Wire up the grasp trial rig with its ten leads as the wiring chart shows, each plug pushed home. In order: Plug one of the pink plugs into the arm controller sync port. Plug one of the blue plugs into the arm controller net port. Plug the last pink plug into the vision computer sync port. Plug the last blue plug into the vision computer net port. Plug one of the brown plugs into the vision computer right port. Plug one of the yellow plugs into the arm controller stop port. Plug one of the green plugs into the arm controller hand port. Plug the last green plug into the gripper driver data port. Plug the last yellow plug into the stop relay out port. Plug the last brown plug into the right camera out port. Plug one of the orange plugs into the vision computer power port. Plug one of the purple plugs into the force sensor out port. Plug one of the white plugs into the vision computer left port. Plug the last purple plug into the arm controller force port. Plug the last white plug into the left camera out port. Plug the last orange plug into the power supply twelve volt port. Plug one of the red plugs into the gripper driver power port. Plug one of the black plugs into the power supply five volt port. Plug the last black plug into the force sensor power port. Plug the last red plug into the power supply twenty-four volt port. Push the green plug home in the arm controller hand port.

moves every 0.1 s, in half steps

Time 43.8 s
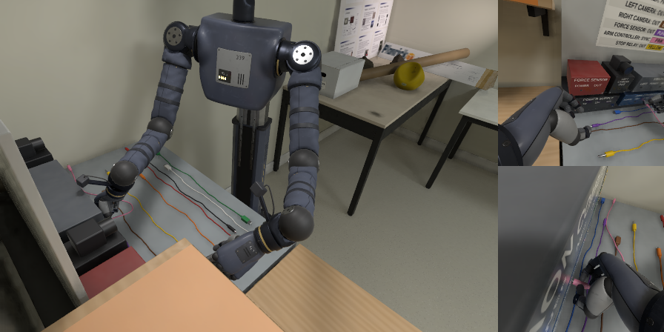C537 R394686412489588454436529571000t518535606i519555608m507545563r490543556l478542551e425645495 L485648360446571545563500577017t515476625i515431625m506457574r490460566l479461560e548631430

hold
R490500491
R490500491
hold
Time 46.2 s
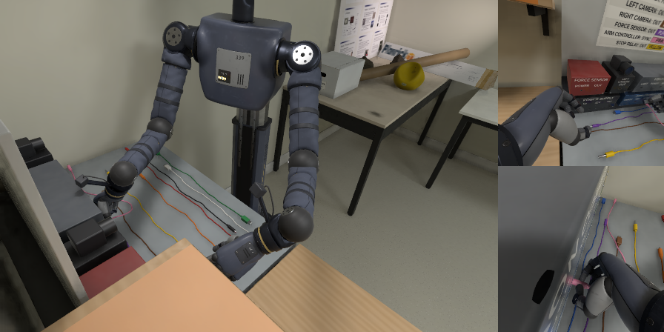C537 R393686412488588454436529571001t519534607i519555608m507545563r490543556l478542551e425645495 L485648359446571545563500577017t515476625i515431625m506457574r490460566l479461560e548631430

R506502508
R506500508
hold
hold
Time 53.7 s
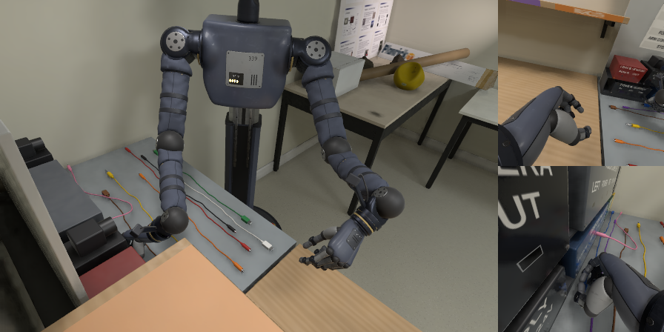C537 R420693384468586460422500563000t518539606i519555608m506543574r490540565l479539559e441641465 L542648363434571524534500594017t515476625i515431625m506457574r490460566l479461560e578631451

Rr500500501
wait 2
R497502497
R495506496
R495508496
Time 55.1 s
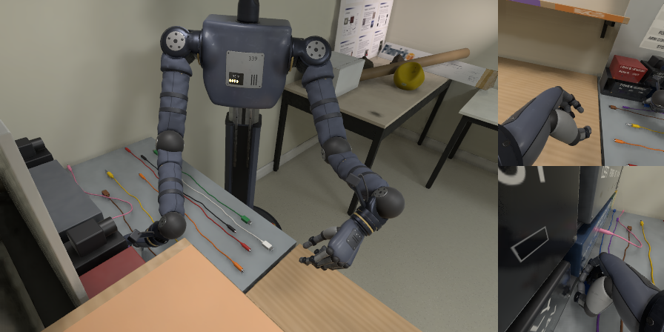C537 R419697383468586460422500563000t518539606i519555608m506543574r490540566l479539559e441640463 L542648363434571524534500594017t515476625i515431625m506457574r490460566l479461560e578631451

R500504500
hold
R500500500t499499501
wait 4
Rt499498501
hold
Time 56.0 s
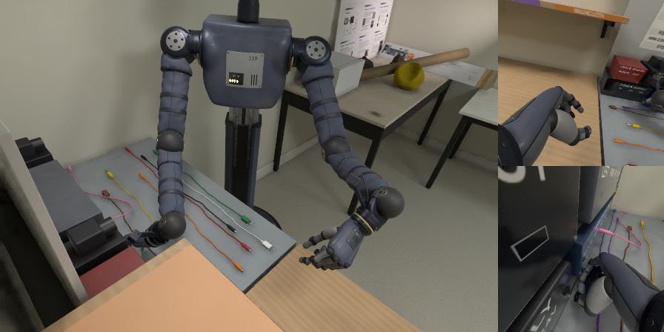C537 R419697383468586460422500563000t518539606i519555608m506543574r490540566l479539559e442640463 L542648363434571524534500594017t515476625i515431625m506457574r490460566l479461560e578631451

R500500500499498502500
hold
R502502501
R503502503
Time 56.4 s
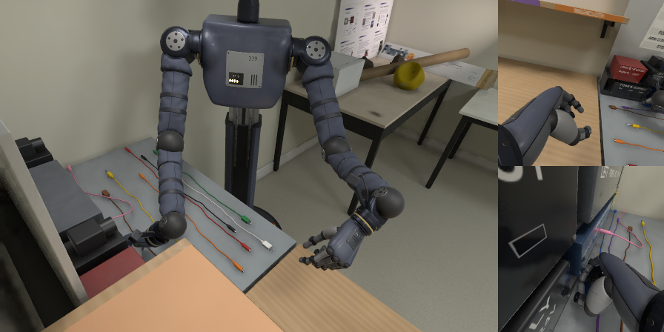C537 R419697383468585459422500562000t518538606i519555608m506543574r490540566l479539559e441640463 L542648363434571524534500594017t515476625i515431625m506457574r490460566l479461560e578631451

R505502505
R507502506
R508500508
R510502509
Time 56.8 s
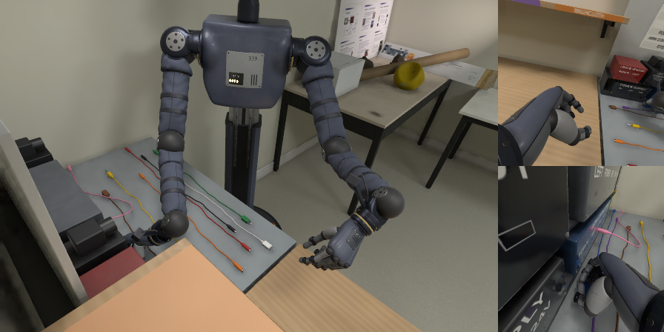C537 R420697385468585459422500562000t518538607i519555608m506543574r490540566l479539559e442641465 L542648363434571524534500594017t515476625i515431625m506457574r490460566l479461560e578631451

R508502508
R508502508
R508502508t498499500
R508500508
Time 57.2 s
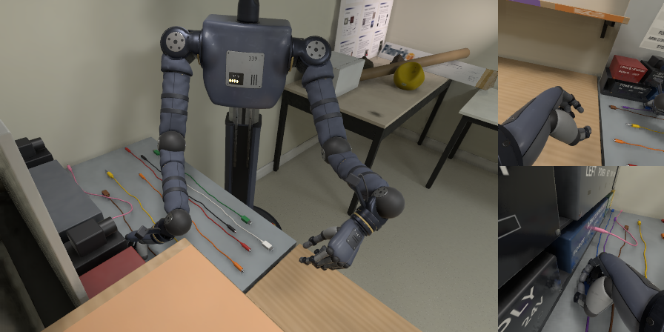C537 R422697386468585459422500562000t518538606i519555608m506543574r490540566l479539559e442642466 L542648363434571524534500594017t515476625i515431625m506457574r490460566l479461560e578631451

R508502508
R506502508t499500500
R505502505
hold
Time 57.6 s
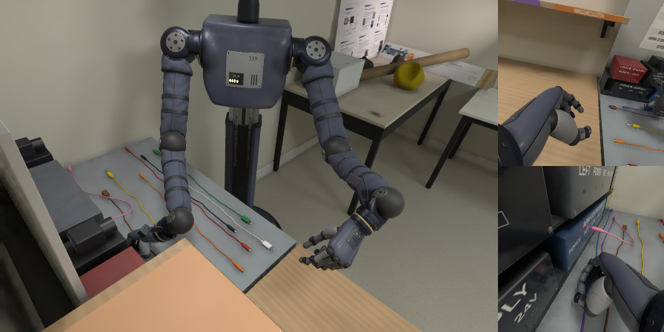C537 R423697387468585459422500562000t517538606i519555608m506543574r490540566l479539559e442643468 L542648363434571524534500594017t515476625i515431625m506457574r490460566l479461560e578631451

hold
Rt499499501
hold
R503500503
R507500506500502500500
R508500508
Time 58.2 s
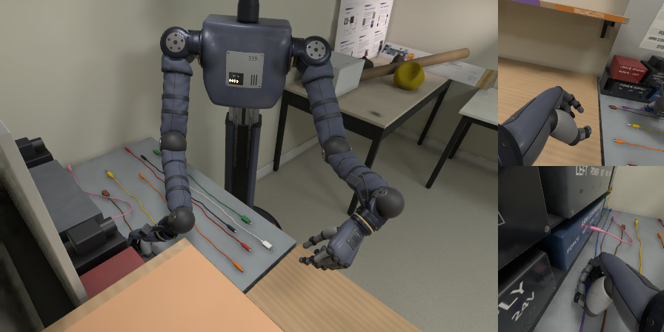C537 R424697388467586460422500563000t517538606i519555608m506543574r490540566l479539559e443643468 L542648363434571524534500594017t515476625i515431625m506457574r490460566l479461560e578631451

R510502509
R511502511t499500501
R513500514
R515500514
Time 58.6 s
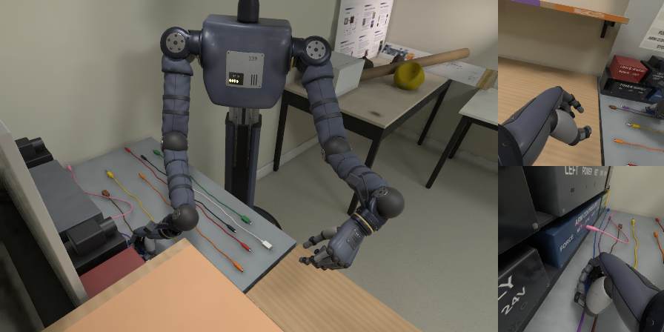C537 R426696391467586460422500563000t517538607i519555608m506543574r490540566l479539559e443644470 L542648363434571524534500594017t515476625i515431625m506457574r490460566l479461560e578631451

R513502512
R513502512
R513502514
R511500513
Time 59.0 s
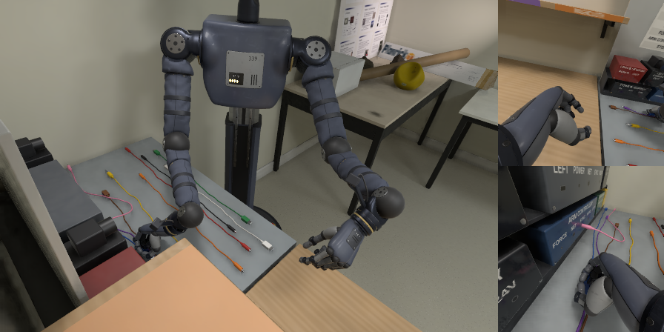C537 R429696394467586460422500563000t517539607i519555608m506543574r490540566l479539559e444646473 L542648363434571524534500594017t515476625i515431625m506457574r490460566l479461560e578631451

R509500511
R507502506t499498500
R503502503
R500500500
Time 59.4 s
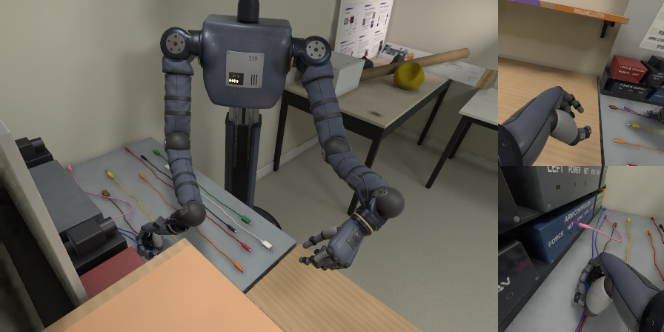C537 R431697395467586460422500563000t517538606i519555608m506543574r490540566l479539559e445647474 L542648363434571524534500594017t515476625i515431625m506457574r490460566l479461560e578631451

R497500497
R493500494
R491500494
R490500491t501501500
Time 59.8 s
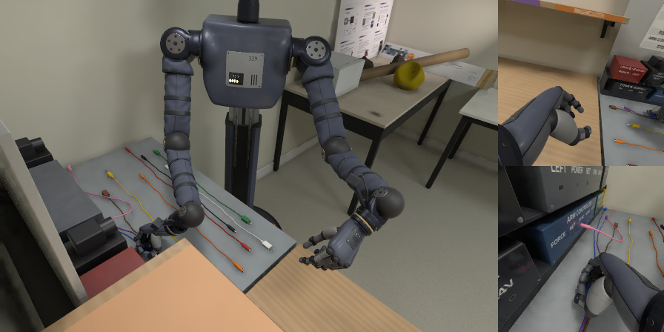C537 R429697394467586460422500563000t517537607i519555608m506543574r490540566l479539559e445646473 L542648363434571524534500594017t515476625i515431625m506457574r490460566l479461560e578631451

R490500491501500498500
R492500492
R492502492
R493502494
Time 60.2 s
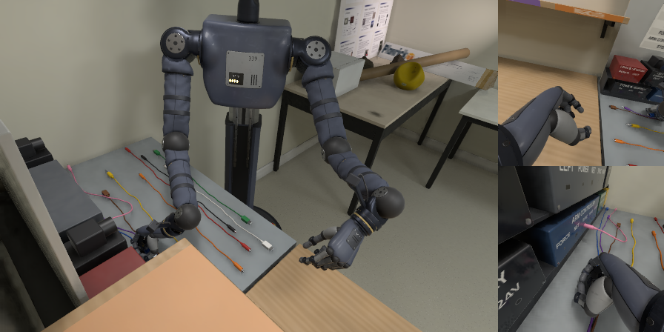C537 R427697392468586460422500563000t518538607i519555608m506543574r490540566l479539559e444645471 L542648363434571524534500594017t515476625i515431625m506457574r490460566l479461560e578631451

R497502497
R499500498
hold
hold
hold
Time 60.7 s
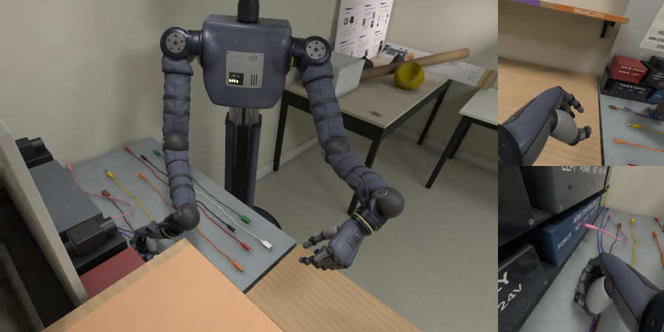C537 R427697391468586460422500563000t518538607i519555608m506543574r490540566l479539559e444645471 L542648363434571524534500594017t515476625i515431625m506457574r490460566l479461560e578631451

R501488502
R503476505t500499500i500501500
R502474507500492500500
R502478507499482502500t500497500i499503500
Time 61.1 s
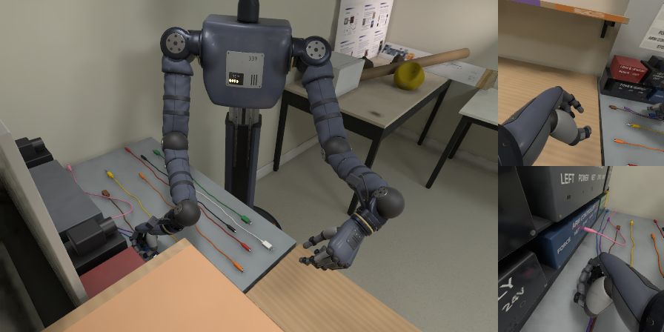C537 R428693392469586459421500561000t517538607i519556608m506543574r490540566l479539559e443646473 L542648363434571524534500594017t515476625i515431625m506457574r490460566l479461560e578631451

R502486507499474502500t500498500
R502490507498470499500t500497500i499504500
R504492507498468499500
R502494507498468499500t500497500i500503500
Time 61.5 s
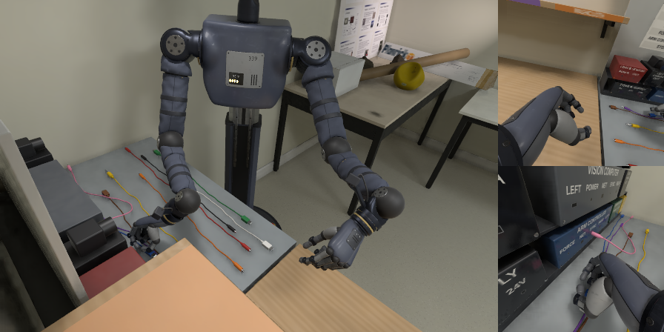C537 R429690393478585453409501542002t517535607i518560608m506543574r490540566l479539559e437649481 L542648363434571524534500594017t515476625i515431625m506457574r490460566l479461560e578631451

R503496505498468499500
R503496505498468499500t500496500i500503500
R502498507498468499500e456502533
R502500507498468501500t500497500i499503500
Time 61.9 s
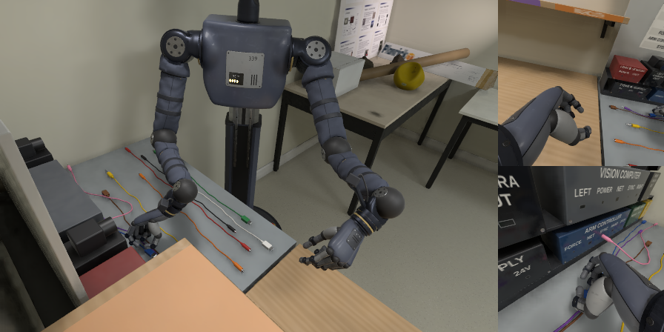C537 R430690394491585448402501519007t517531606i518563608m506543574r490540566l479539559e428651489 L542648363434571524534500594017t515476625i515431625m506457574r490460566l479461560e578631451

R502500507498468501500t500498500
R503498505498468499500t500498500i499502500
R503498505498468499500t500498500
R501498502498468499500t500498500i500502500
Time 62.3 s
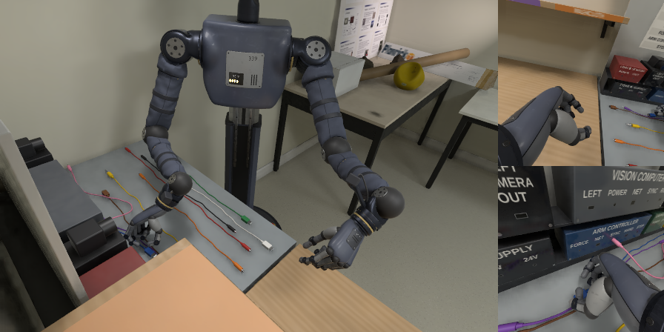C537 R431689395503584446400501495011t517529606i517565608m506543574r490540566l479539559e419650495 L542648363434571524534500594017t515476625i515431625m506457574r490460566l479461560e578631451

R501500504498468499500e452486524
R501502504498468499500t500498500i500502500
R503504505498468499500t500499500
R503502503498468499500
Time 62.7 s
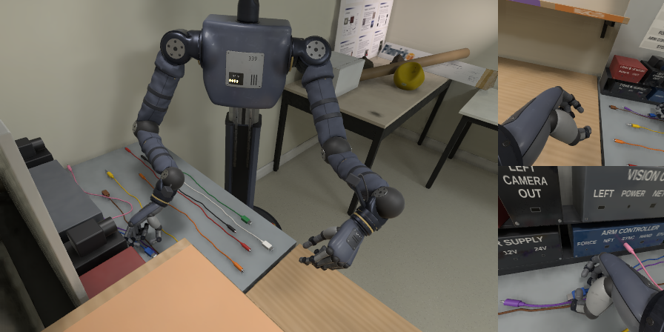C537 R432690396517583447404501471014t517527606i517567608m506543574r490540566l479539559e410647500 L542648363434571524534500594017t515476625i515431625m506457574r490460566l479461560e578631451

R501502502498468499500
R499504502498468499500
R499506502498468499500e452472508
R499506502498468499500
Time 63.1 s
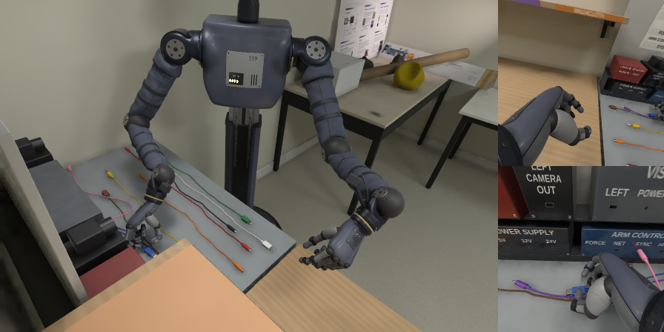C537 R433691397529583452414500449014t517527606i517568608m506543574r490540566l479539559e400642503 L542648363434571524534500594017t515476625i515431625m506457574r490460566l479461560e578631451

R500504500498472499500
R502502501498476499500
R502502501498482499500
R499502502500488500500
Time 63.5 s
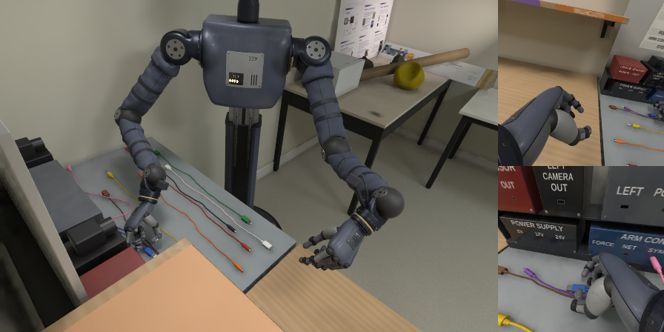C537 R433692397537582457425499434014t517527606i517568608m506543574r490540566l479539559e394638503 L542648363434571524534500594017t515476625i515431625m506457574r490460566l479461560e578631451

hold
hold
hold
R500502500500496500500
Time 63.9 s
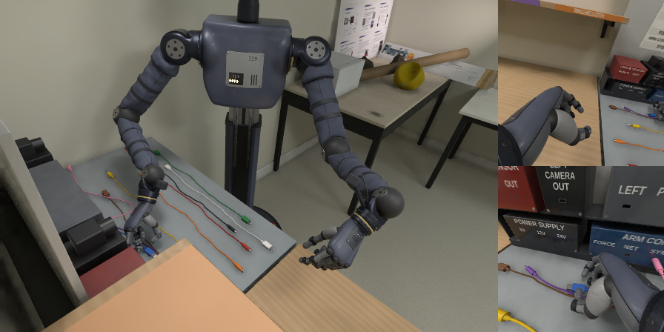C537 R433692397539582458427500432014t517527606i517568608m506543574r490540566l479539559e393637503 L542648363434571524534500594017t515476625i515431625m506457574r490460566l479461560e578631451

R500506500502492501500
R498510499502490501500
R498512499501490502500
R498510499503490503500
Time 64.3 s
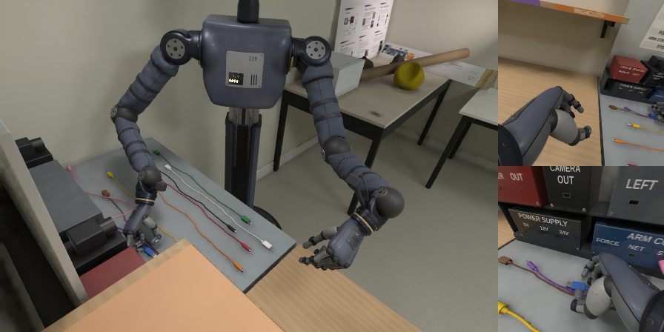C537 R433694397540583462432500427014t517527606i517568608m506543574r490540566l479539559e392635502 L542648363434571524534500594017t515476625i515431625m506457574r490460566l479461560e578631451

R500510500503490503500
R500510500501490502500
R500510500502490501500
R498510499
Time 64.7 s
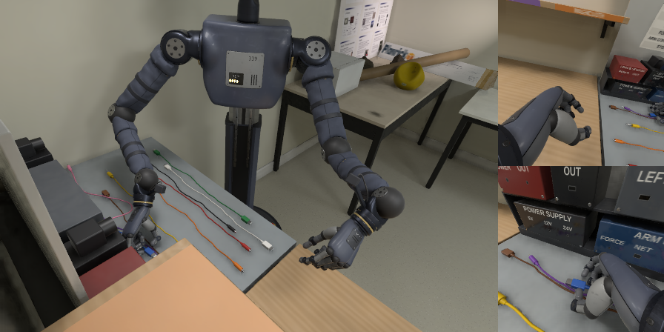C537 R433696397542584467438500422014t517527606i517568608m506543574r490540566l479539559e390634501 L542648363434571524534500594017t515476625i515431625m506457574r490460566l479461560e578631451

R498510499
R499508498
R497504495
R494502492
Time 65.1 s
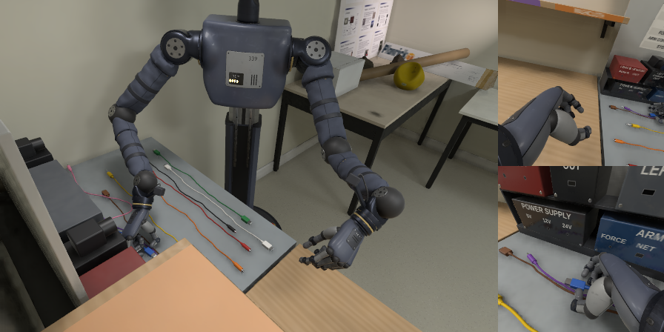C537 R432698397542585467438500422014t517527606i517568608m506543574r490540566l479539559e391634500 L542648363434571524534500594017t515476625i515431625m506457574r490460566l479461560e578631451

R492500490
R492500490
R494500492
R493500494
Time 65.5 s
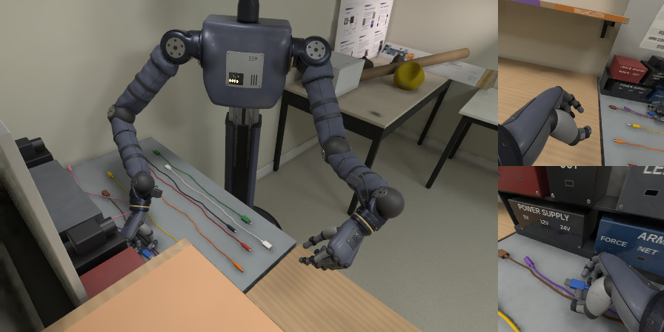C537 R431698395542584467438500422014t517527606i517568608m506543574r490540566l479539559e391634499 L542648363434571524534500594017t515476625i515431625m506457574r490460566l479461560e578631451

R495500495
R497502497
R500504500
R500504500
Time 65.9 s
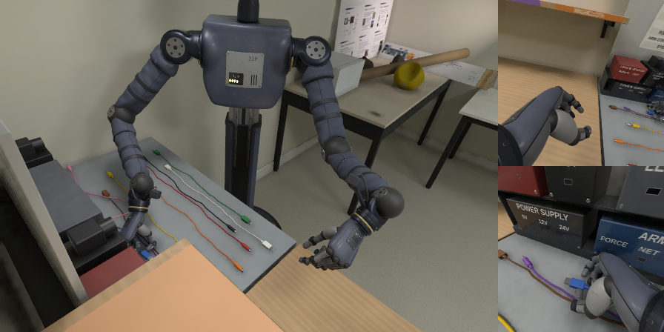C537 R430699394542584467438500422014t517527606i517568608m506543574r490540566l479539559e391634498 L542648363434571524534500594017t515476625i515431625m506457574r490460566l479461560e578631451

R500504500
hold
hold
R499502502
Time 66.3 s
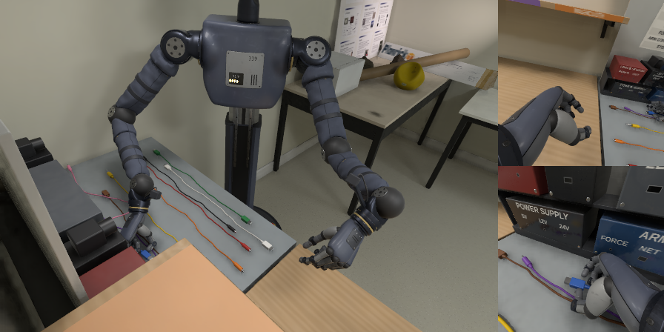C537 R430699394542584467438500422014t517527606i517568608m506543574r490540566l479539559e391634498 L542648363434571524534500594017t515476625i515431625m506457574r490460566l479461560e578631451

hold
R500504500
R502504501
R500500500t499500500
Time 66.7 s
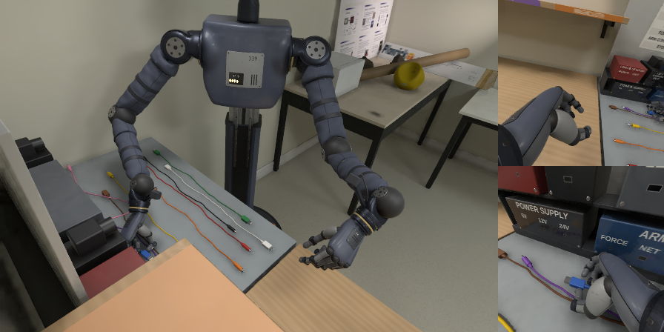C537 R430699394542584467438500422014t518527606i517568608m506543574r490540566l479539559e391634498 L542648363434571524534500594017t515476625i515431625m506457574r490460566l479461560e578631451

R500500500
hold
hold
hold
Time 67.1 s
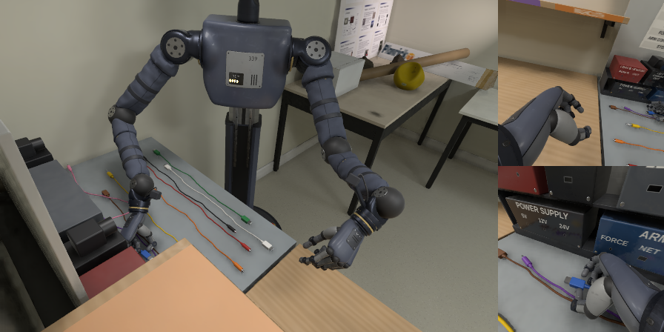C537 R430699394542584467438500422014t517527606i517568608m506543574r490540566l479539559e391634498 L542648363434571524534500594017t515476625i515431625m506457574r490460566l479461560e578631451

hold
Rt499499501
R502500501
R504502499
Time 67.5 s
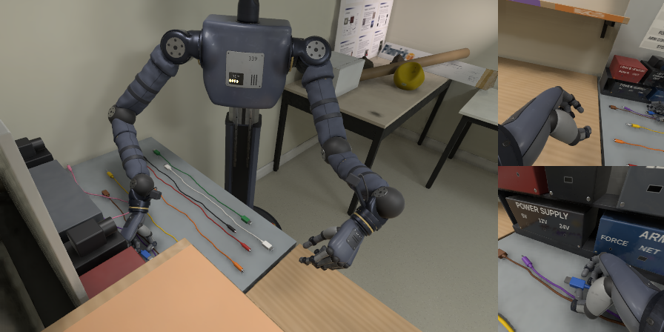C537 R431699394542585467438500422014t517527607i517568608m506543574r490540566l479539559e391634498 L542648363434571524534500594017t515476625i515431625m506457574r490460566l479461560e578631451

R504502499499500502500t499499500
Rt500503500i500496500
Rt500505500i500495500
Rt501504500i501495500
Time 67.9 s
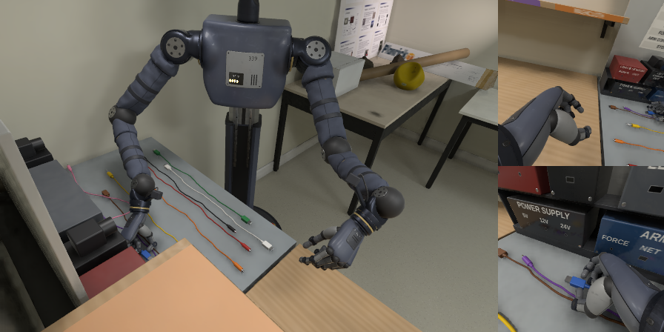C537 R431699394541585467438500422010t517529607i518564608m506543574r490540566l479539559e392634498 L542648363434571524534500594017t515476625i515431625m506457574r490460566l479461560e578631451

Ri501494500
Rt500502500i500495500
Rt500502500i500495500
Rt500500499i500498499
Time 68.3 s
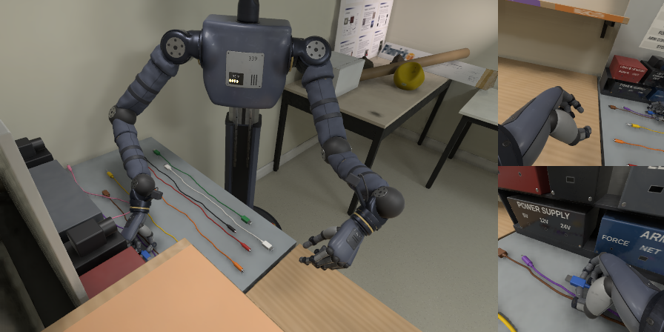C537 R431699394541585467438500422006t518530607i518560609m506543574r490540566l479539559e392635498 L542648363434571524534500594017t515476625i515431625m506457574r490460566l479461560e578631451

Rt500503498i501495497m500500499r500500499l500500499
Rt500506497i501493496m500500497r500500497l500500497
Rt500507497i501492496l501500497
Rt500511496i502488494m500500497r500500497
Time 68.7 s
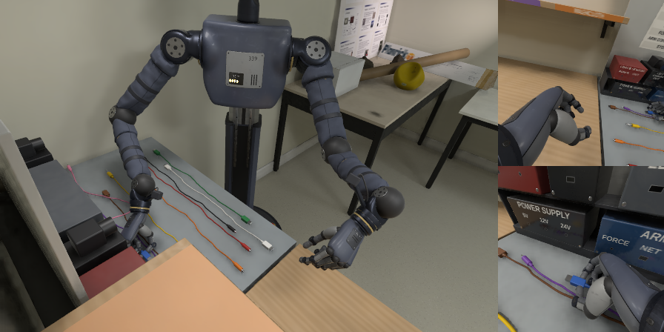C537 R431699394541585467438500422005t518532606i518559608m506543571r490540563l479539557e392635498 L542648363434571524534500594017t515476625i515431625m506457574r490460566l479461560e578631451

Rt501512495i503487493m500500497r500500497l501501498
R500500500t501512494i503486492m500500497l500500498
R500496500t501513494m500500497r500500497l500500498
R500490500m500500497r500500497l500500498
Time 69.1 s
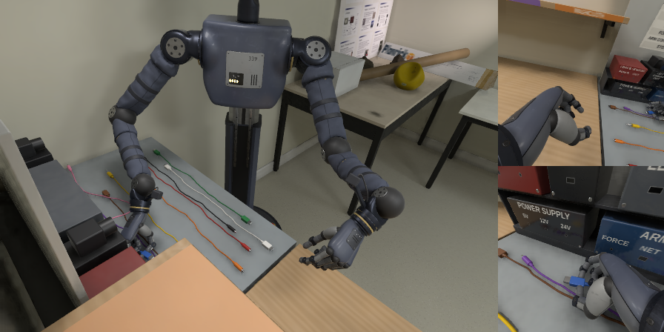C537 R431699394541585467438500422004t518532606i523559609m506543568r490540560l479539554e392635499 L542648363434571524534500594017t515476625i515431625m506457574r490460566l479461560e578631451

R500486500
R500482500m500500497r500501498l500501498
R500480500
R500482500
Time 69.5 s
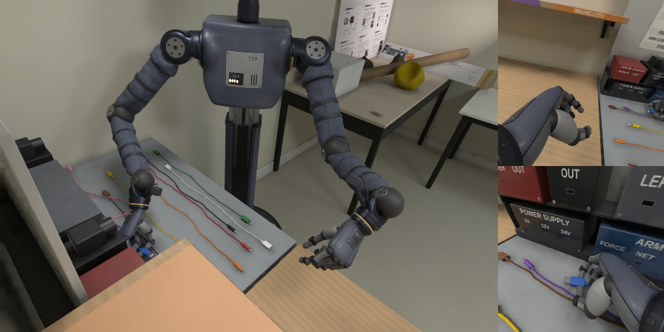C537 R431695394541585467438500422003t517533606i523559609m506543565r490541558l479540552e390633499 L542648363434571524534500594017t515476625i515431625m506457574r490460566l479461560e578631451

R502482499i498486492m500501498r500501499l500501499
R501482498
R500484500
R500490500r499501499l500501499
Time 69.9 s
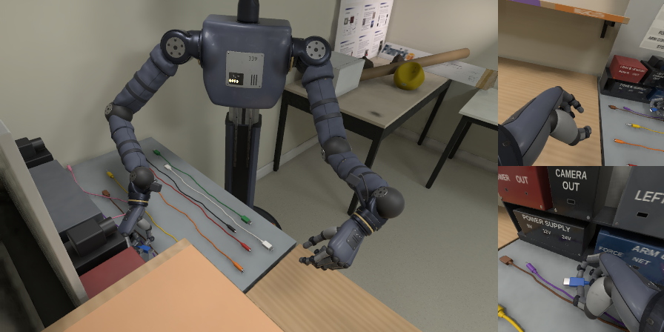C537 R431691394541585467438500422003t516533607i526558609m506544563r490541557l478541551e389632499 L542648363434571524534500594017t515476625i515431625m506457574r490460566l479461560e578631451

hold
hold
hold
Rt503511494i495488493m500501500r500501499
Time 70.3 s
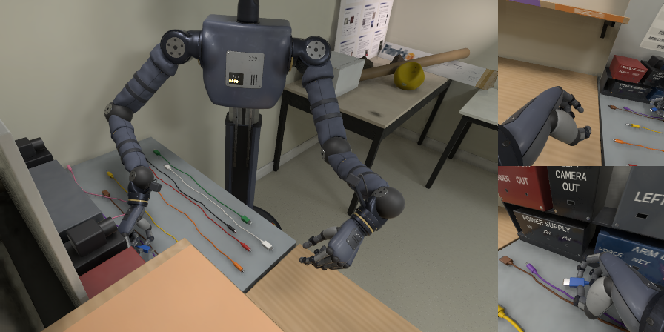C537 R431691394541585467438500422003t516533607i526558609m506545563r490542556l478542551e389632499 L542648363434571524534500594017t515476625i515431625m506457574r490460566l479461560e578631451

Rt502509495i494489494
Rt502508496i495490495
Ri499489494
Rt501507496
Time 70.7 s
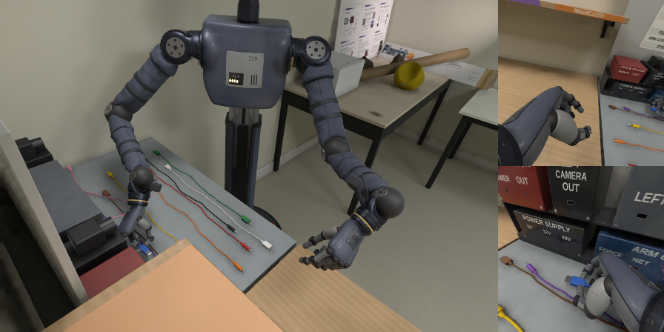C537 R431691394541585467438500422004t517533607i518559610m506545563r490543556l478542551e389632499 L542648363434571524534500594017t515476625i515431625m506457574r490460566l479461560e578631451

Ri502489494
R499500502502504501500
R499498502502508501500t501507497i502490495
R498498501500512500500
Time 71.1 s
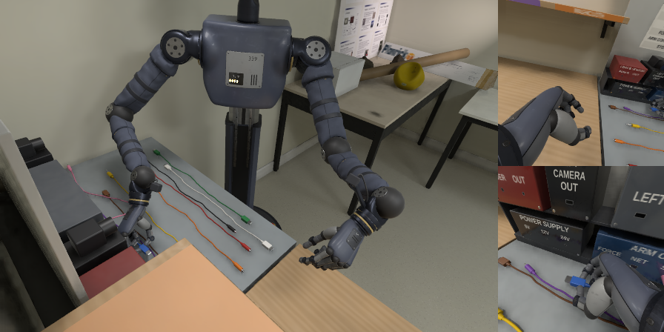C537 R431691394540585466434500424004t517533607i518559610m506545563r490543556l478542551e390632499 L542648363434571524534500594017t515476625i515431625m506457574r490460566l479461560e578631451

R497498503500518500500
R496496505500522500500
R496496505500526500500t501507497
R495496503500528500500e525520501
